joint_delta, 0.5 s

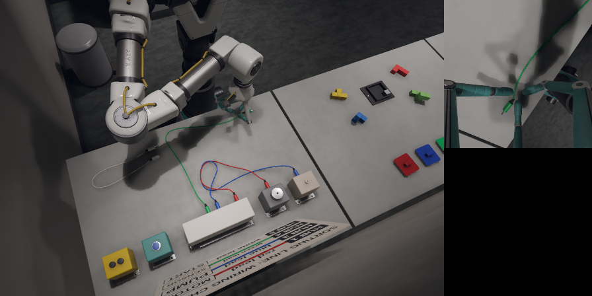R joints 81 29 -93 141 74 -94 -64, 352 4 0, 0 0 -100, -100 8 0, 21, tips 0 -17 168, 15 9 168, -15 8 168. Torso joints 281. Base. Camera 815 -343 910, -36 23 -90, 45 89 5

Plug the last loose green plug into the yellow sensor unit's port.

R493454478466481506446499t500500500i500500500m500500500 B500500500
